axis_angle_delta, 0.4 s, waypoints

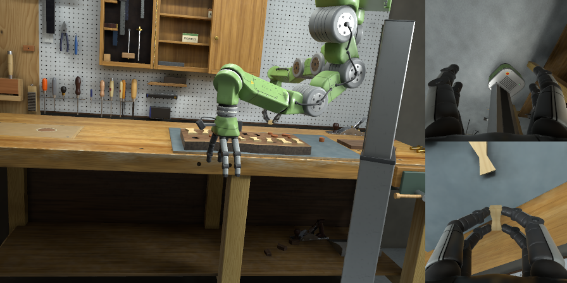R 444 -644 959, 0 -1 -100, 100 2 -1, 15, tips 18 -16 146, 18 15 146, -18 17 146, -18 -16 146. L 310 479 983, -1 0 -100, 65 -76 0, 126, tips 18 74 147, 18 -74 147, -18 -74 147, -18 74 147. Base. Camera -87 1599 1315, 35 -91 -22, -92 -38 8

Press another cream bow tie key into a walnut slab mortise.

right position: 0.1 0.9 0.3; rotation: 0.11 0.07 0.99 1.5; gripper: 0.0; thumb: 0.0 0.8 -0.3; index: 0.0 -1.3 -0.5; middle: 0.0 -1.2 -0.4; ring: 0.0 1.2 -0.4
left position: 0.0 -0.1 0.0; rotation: -0.87 -0.49 -0.03 0.1
base: 0.0 0.0 0.0
